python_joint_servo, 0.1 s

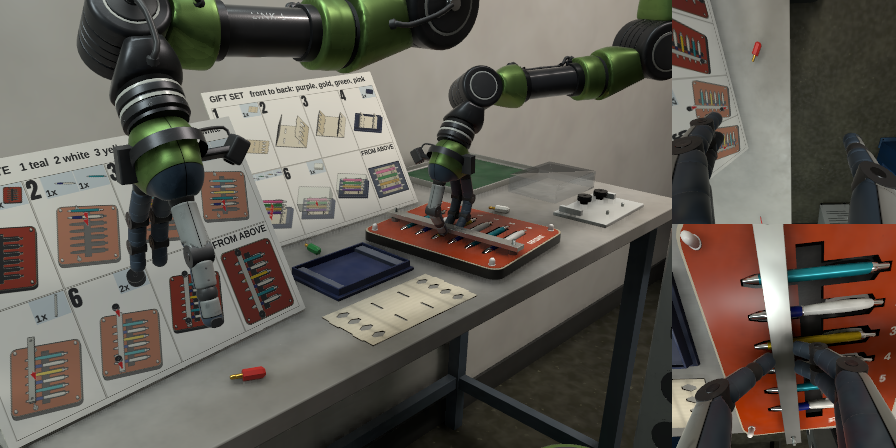R joints -61 6 80 24 -56 139, 276 210 44, -1 -4 -100, 7 -100 4, 16, tips 0 -17 145, 12 16 147, -12 17 146. L joints 80 38 56 -40 -95 -90, 120 828 187, 0 0 -100, -99 13 0, 126, tips 0 75 145, 12 -74 147, -12 -74 147. Torso joints 816. Base. Camera -395 1100 449, 69 -64 -34, -68 -73 -1
right.servo_j([-1.067, 0.109, 1.398, 0.422, -0.973, 2.431])
right.gripper.move(0.016)
right.move_thumb(0.000, -0.017, 0.145)
right.move_index(0.012, 0.016, 0.147)
right.move_middle(-0.012, 0.017, 0.146)
left.servo_j([1.389, 0.663, 0.979, -0.701, -1.656, -1.577])
left.gripper.move(0.126)
left.move_thumb(0.000, 0.075, 0.145)
left.move_index(0.012, -0.074, 0.147)
left.move_middle(-0.012, -0.074, 0.147)
torso.move(0.816)
base.move(0.000, 0.000, 0.000)

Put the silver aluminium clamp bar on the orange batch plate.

right.servo_j([-1.067, 0.109, 1.399, 0.422, -0.974, 2.431])
right.gripper.move(0.015)
right.move_thumb(0.000, -0.018, 0.145)
right.move_index(0.012, 0.017, 0.147)
